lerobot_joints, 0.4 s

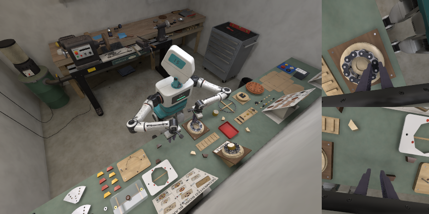R joints 103 61 -86 117 103 -101 56, 387 -267 1010, 0 0 -100, 1 -100 0, 30. L joints 91 27 -87 125 92 -92 -6, 314 66 926, 1 0 -100, -97 24 -1, 20. Torso joints 342. Base. Camera 757 -598 2095, -52 32 -79, 54 84 -1
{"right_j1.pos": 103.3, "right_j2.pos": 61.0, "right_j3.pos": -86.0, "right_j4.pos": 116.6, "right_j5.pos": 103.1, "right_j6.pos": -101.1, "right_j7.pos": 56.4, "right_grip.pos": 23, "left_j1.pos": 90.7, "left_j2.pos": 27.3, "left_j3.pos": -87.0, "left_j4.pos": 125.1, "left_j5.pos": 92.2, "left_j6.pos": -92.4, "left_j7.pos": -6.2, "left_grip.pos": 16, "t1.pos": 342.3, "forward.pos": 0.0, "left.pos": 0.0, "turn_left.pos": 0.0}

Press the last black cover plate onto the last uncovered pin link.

{"right_j1.pos": 103.4, "right_j2.pos": 60.9, "right_j3.pos": -85.9, "right_j4.pos": 116.3, "right_j5.pos": 103.2, "right_j6.pos": -101.2, "right_j7.pos": 56.3, "right_grip.pos": 23, "left_j1.pos": 90.3, "left_j2.pos": 27.5, "left_j3.pos": -87.4, "left_j4.pos": 124.9, "left_j5.pos": 91.8, "left_j6.pos": -92.1, "left_j7.pos": -6.5, "left_grip.pos": 0, "t1.pos": 341.1, "forward.pos": 0.1, "left.pos": 0.0, "turn_left.pos": 0.0}
